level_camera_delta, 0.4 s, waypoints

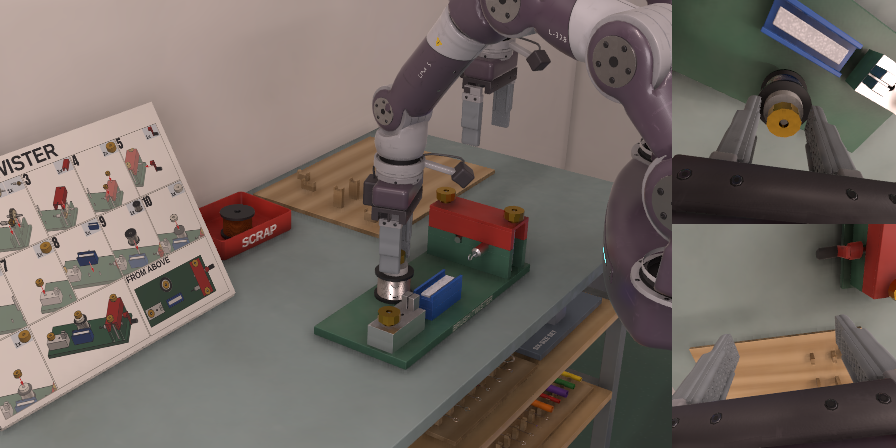R 249 617 1680, 0 100 0, -55 0 -83, 94. L 94 712 1411, -1 100 0, -30 0 -95, 45. Base. Camera 790, 1 43 90, 100 -2 0

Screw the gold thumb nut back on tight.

R500500500 L500500500500500500490 B500500500
